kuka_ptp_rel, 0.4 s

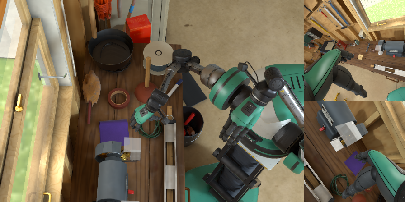R joints -22 63 35 134 59 -103 44, 314 -391 269, -27 4 -96, 88 -38 -26, 96, tips 15 -12 123, 21 106 124, 4 106 125, -13 107 122, -28 104 102. L joints 156 6 -82 54 108 -115 54, 298 -14 781, 0 0 -100, -100 0 0, 96, tips 15 12 123, 21 -106 124, 4 -106 125, -13 -107 122, -28 -104 102. Torso joints 430. Camera 971 215 2050, -37 -33 -87, -72 70 4

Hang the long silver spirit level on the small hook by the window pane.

R: PTP_REL {A1 -5.88, A2 -4.81, A3 -12.73, A4 4.44, A5 -15.48, A6 3.72, A7 16.86}
